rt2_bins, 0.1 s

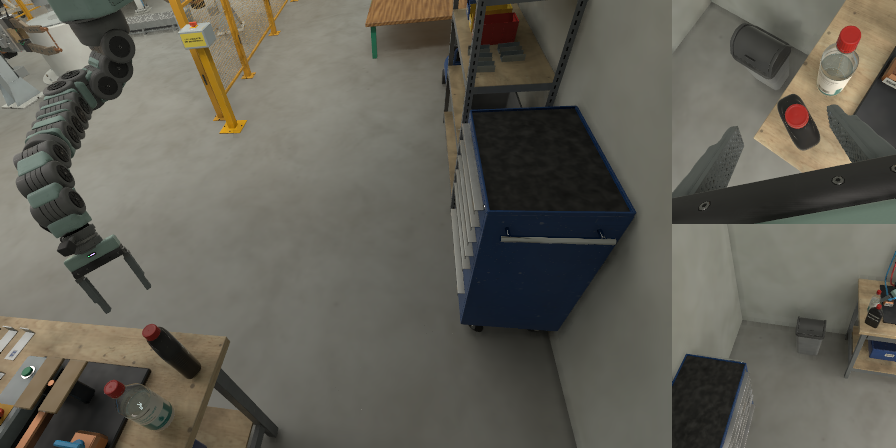R 807 273 283, 34 34 -88, 71 -70 0, 90. Base. Camera 1178 959 976, -66 -21 -73, -16 98 -14

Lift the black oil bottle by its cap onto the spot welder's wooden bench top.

1 128 128 128 128 128 128 47 128 128 128
